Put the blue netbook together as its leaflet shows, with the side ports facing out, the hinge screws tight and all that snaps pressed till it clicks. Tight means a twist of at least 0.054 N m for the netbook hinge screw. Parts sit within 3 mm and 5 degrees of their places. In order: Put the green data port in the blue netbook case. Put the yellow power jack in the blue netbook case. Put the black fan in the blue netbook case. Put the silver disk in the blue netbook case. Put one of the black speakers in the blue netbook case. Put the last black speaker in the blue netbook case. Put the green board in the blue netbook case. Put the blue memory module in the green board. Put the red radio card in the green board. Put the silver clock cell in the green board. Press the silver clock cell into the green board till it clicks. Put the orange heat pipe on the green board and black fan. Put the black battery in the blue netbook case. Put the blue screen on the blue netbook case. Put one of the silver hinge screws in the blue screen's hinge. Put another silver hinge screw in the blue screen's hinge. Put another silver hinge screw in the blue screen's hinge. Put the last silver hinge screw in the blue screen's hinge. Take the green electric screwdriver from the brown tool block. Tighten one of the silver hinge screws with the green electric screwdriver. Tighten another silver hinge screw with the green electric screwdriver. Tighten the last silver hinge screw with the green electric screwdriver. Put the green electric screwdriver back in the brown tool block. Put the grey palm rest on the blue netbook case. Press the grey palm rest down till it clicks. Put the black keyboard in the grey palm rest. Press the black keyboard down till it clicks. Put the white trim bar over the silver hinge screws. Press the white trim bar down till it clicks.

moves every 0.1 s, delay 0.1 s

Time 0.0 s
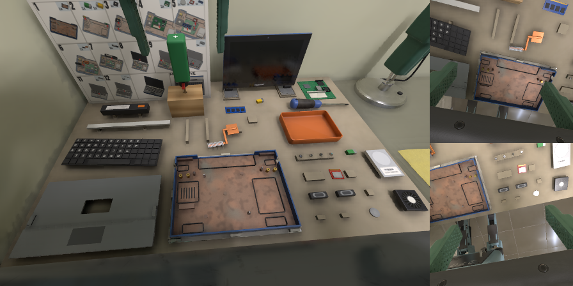C554 R561523291501600500600499509110e619478244 L489535322500600500600500509110e425510290 E496555

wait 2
R500501500 L500501500
Re501496500 Le499498500
Re501493501 Le498496500
Re502491501 Le498495500
Re502491501 Le497495500
R500501501e502489501 L500501500e497493500
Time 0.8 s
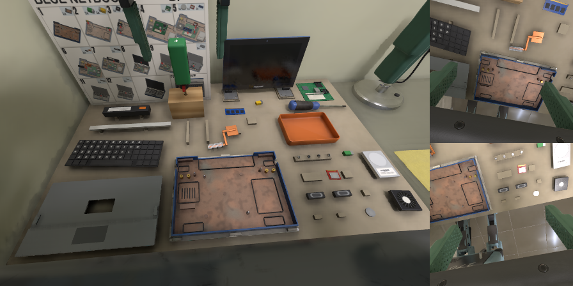C554 R561527292501600500600499509110e620479245 L489538323500600500600500509110e424512291 E496555

Re501487501 Le497493499
Re501485501 Le497492499
R500501500e502484502 L500501501e497491499
Re502483502 L500501501e497489498
Re501482502 Le497489498
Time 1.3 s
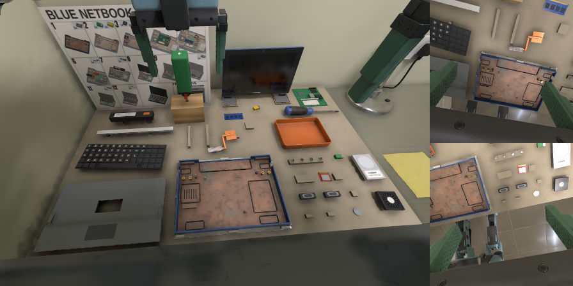C554 R560536295501600500600499509110e620481248 L489547326500600500600500509110e423517293 E496555

Re500481502 Le497489498
Re499480503 L500501500e498488497
Re499479503 Le498488496
R500501500e498478503 Le499487495
Re497477503 Le499486494
